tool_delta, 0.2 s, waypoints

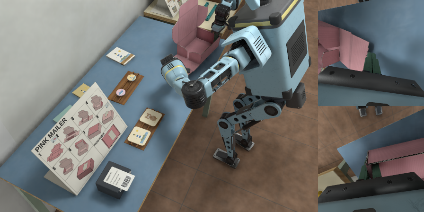R 370 1200 1562, -5 100 -6, -57 -8 -82, 9. L 110 1186 1211, 29 86 41, -50 50 -71, 0. Base. Camera 2041, 0 77 64, 100 0 0

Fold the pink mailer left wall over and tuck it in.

R500500502499500500496 L500505511499500500505 B500500500
